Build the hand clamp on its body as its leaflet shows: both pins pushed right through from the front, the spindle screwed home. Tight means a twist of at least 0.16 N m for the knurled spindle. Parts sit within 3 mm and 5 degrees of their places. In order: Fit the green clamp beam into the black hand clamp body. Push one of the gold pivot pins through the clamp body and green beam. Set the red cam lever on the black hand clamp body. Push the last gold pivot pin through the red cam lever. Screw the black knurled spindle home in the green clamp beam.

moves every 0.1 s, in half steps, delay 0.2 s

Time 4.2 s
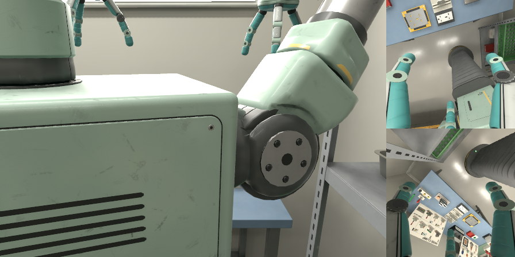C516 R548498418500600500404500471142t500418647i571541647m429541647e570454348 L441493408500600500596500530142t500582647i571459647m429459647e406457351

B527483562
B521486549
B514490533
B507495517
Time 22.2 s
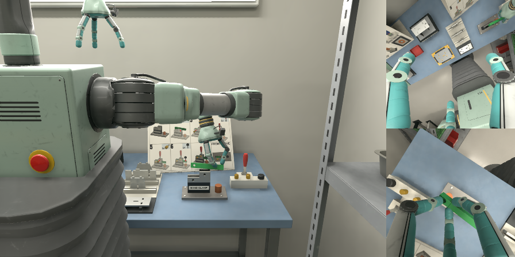C516 R523605486521592467402520492018t500475644i512504648m488503648e541538443 L417492491500600500600500500142t500582647i571459647m429459647e366457447

hold
hold
R496502495502498497500
R493510496503496495500
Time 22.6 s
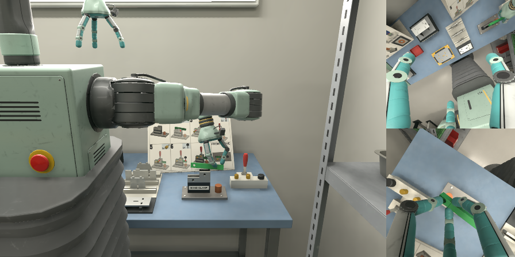C516 R523605486521592467402520492018t500475644i512504648m488503648e541538443 L417492491500600500600500500142t500582647i571459647m429459647e366457447

R492510497
R494506501507498497500
R497502498520500499500t500496503
R497500493533500500500m515498493
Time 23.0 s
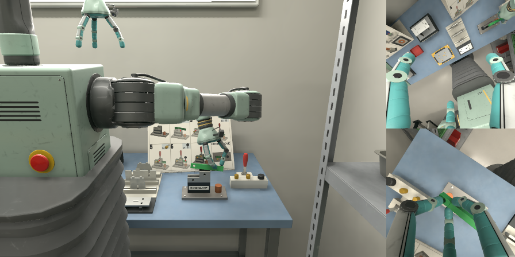C516 R522607486524592469403522491018t500475644i513503648m488502648e541538443 L417492491500600500600500500142t500582647i571459647m429459647e366457447

R499500487543500500500t500494504i483498492
R497500486543500500500
R497506486538500501500
R495510489531500501500t500501499i483499493m515497493
